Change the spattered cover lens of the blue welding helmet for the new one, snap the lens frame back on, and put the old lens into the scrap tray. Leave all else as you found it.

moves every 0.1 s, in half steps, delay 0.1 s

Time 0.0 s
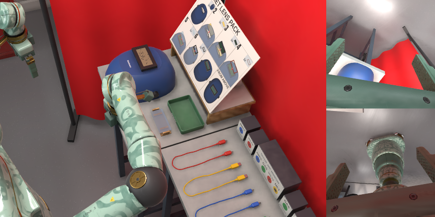C554 R472767414500600501561500421110e491710344 L387769479500600499439501579110e317729474

hold
R500502498500512500500 L506500497500504500500
R502504498500532500497 L517504493500510500500
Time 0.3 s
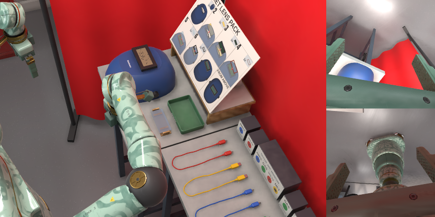C554 R472767414500600501560500420110e491710344 L387769479500600499439501579110e317729474

R503508495500556500500 L532508488502518500500
R505510495500576500500 L546510483502528500495e537478514
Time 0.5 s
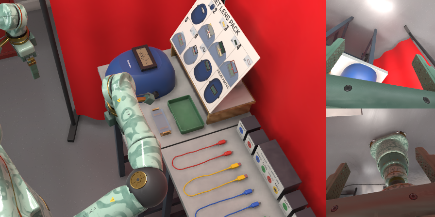C554 R472767414500600501548500412107e492710344 L389769479500600499443500582110e318728475

R507512493498590500500 L557514479500534500500e550478517
R507514493498596500497 L567518476500538500500
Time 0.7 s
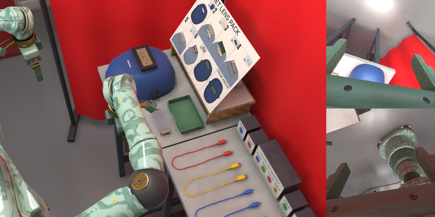C554 R473769414500600500520500402107e492711344 L395771477499600500452500588105e322725476

R507516495500598500500 L570518473500540498500
R505516493502598498500 L572518471500540498496
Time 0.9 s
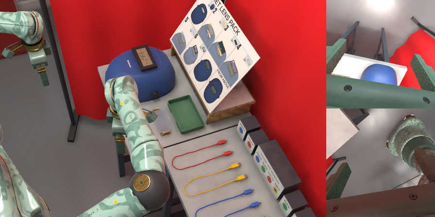C554 R474770413500600500484500401104e493713343 L402773474499600500465500594105e328722478

R505514493500598498500 L572518472500540498500
R505514493500598500496 L572518472500540498500
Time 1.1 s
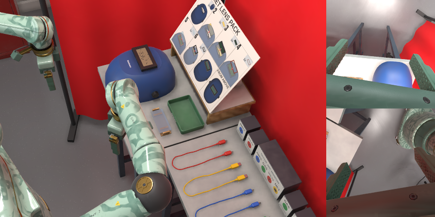C554 R474772412500600500450500413104e494714343 L409775471499600500479500598101e336720479

R507514495500598500500 L572518472500542498500
R507514495500598500500 L572520472500542498496
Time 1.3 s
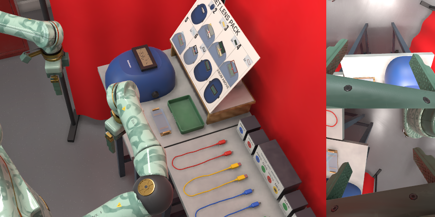C554 R475774412500600500423500437100e495716342 L417777469499600500493500600101e344718481

R505514493500598500500 L572520472502542498500
R505514493500598498496 L572518472500542498500
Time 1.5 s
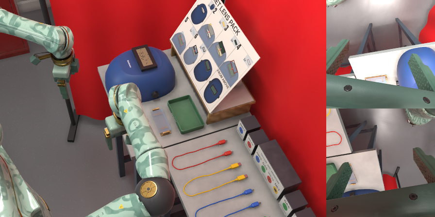C554 R476775411499600500405499468100e496718342 L424779466499600500509500600097e352718481

R505514493500598498500 L572518472500542498500
R505514493500598498500e511526492 L572518472500540498496
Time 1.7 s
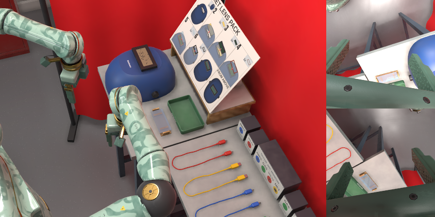C554 R476777411500600500400500503096e497720341 L432781463499600500524500597097e361718481

R507514493500598500500 L572518472502542498500
R507514495500598500497 L572518472502542498500
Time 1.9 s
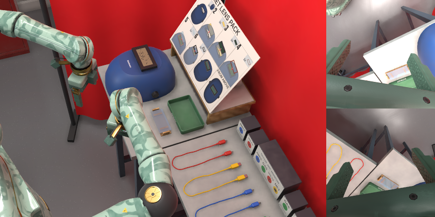C554 R477778410500600500408500538096e498722341 L439783460499600500538500592093e369720480

R505514495500598500500 L572518472500542500500
R505516493500598498500 L570518473500540500496
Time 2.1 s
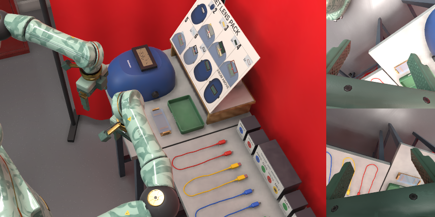C554 R478780409500600500427500569093e499725340 L447785458500600500552500585093e377721479

R505518493500598498500 L570518473500540498500
R507518493500598500496 L572518472500542498500
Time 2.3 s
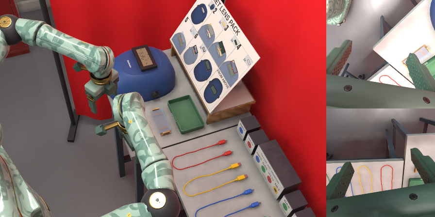C554 R479782409500600500456500590093e499728339 L455787455499600500564501577089e385724476

R507516493500598500500 L570518473500542498500
R505514493500598500500 L570518473502540498497
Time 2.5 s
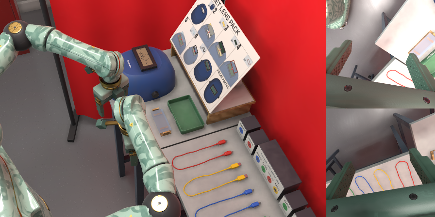C554 R479784408500600500491500600089e500730339 L462789452499600499575501566089e392727473

R505512493500598498500 L563516476502538498500
R505512495500598498497 L553514480502532498500
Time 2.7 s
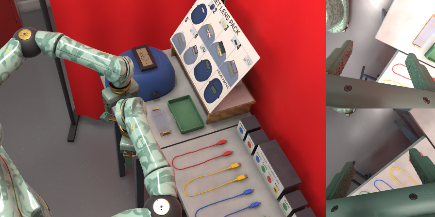C554 R480785407500600500526500596089e501733338 L470791449499600500584501555086e399730470

R503512495500596500500e502534500 L542510484500526498500
R503512495500592500500 L530508488500518500500
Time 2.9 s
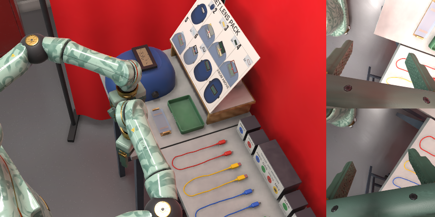C554 R481787407500600500559500581086e501736338 L475793447500600500589500545086e404732466

R503510495500578500500 L517504495502510500500
R503508495500558500500 L508502497502504498500
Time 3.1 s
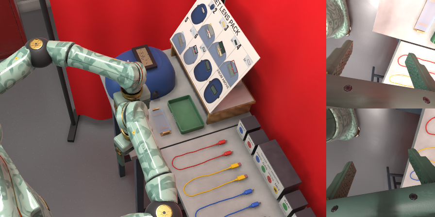C554 R481788406500600500581500558086e501740337 L478793446499600500592501540086e407734463

R502504498500534500500
R500502498500514500500 L498498500
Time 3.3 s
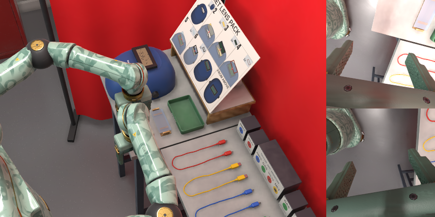C554 R482789406500600500591500542086e502742337 L478794446500600500592500539086e408734462

R498500500
hold
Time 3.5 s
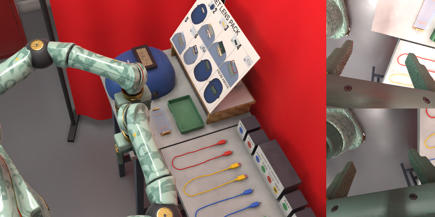C554 R482789406500600500592500539086e502742337 L478793446500600500592500539086e408734463

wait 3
R498498498
hold
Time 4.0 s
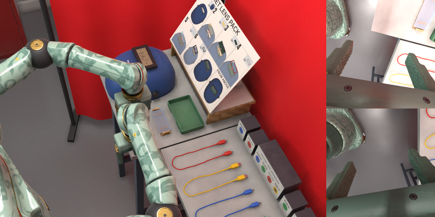C554 R482789406500600500592500539086e502742337 L478793446500600500592500539086e408734463

hold
hold
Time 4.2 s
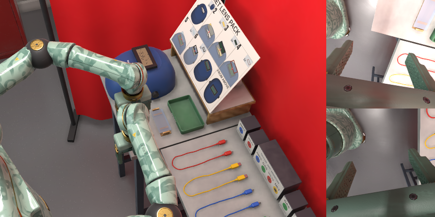C554 R481789406500600500592500539086e502742337 L478793446500600500592500539086e408734463

B501501500
B502503500
B504506500
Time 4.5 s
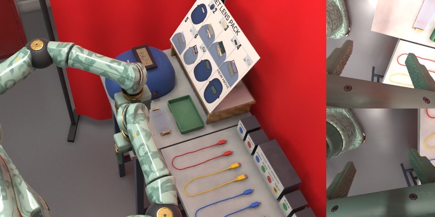C554 R481789406500600500592500539086e502742337 L478793446500600500592500539086e408734463

B507509499
B510512499
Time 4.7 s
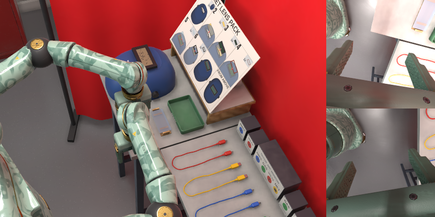C554 R481789407500600500592500539086e502742338 L478793447500600500592500539086e408734464

B512515499
B514518499
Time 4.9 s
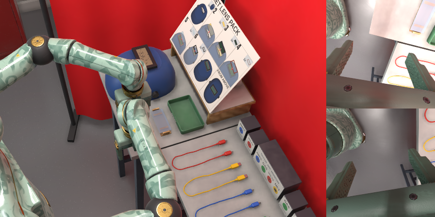C554 R481789410500600500592500539086e502742341 L478793451500600500592500539086e408734467

B516520499
B518523498
